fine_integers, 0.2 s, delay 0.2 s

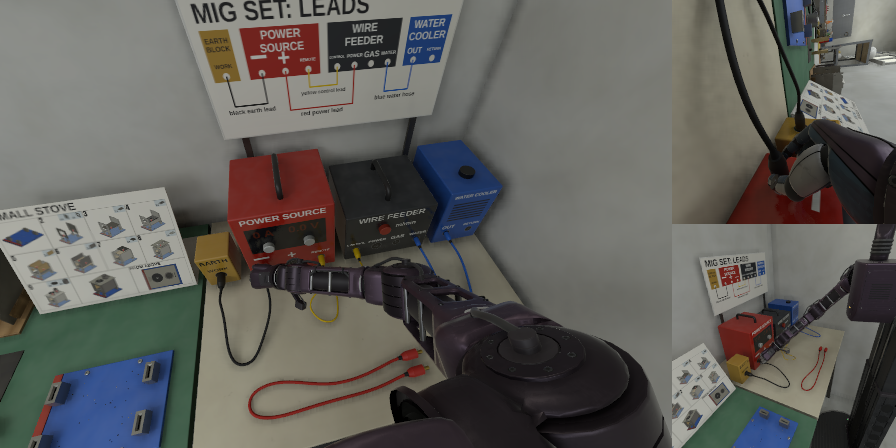R 565 -34 52, 65 -16 -74, 25 97 1, 9, tips 13 25 104, 13 55 105, 5 38 53, -9 36 47, -18 35 43. Base. Head -27 50. Camera 119 -36 758, 57 -29 -77, -45 -89 0
56494,-3436,5178,3095,23941,-1092,871,1274,2477,10381,1329,5457,10490,543,3758,5251,-865,3583,4734,-1819,3480,4310,0,0,0,-4707,8726

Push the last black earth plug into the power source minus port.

57095,-3680,5390,3110,23925,-1114,0,1412,4095,9864,1520,3875,9921,544,3760,5243,-875,3607,4721,-1774,3402,4377,0,0,0,-4695,8726
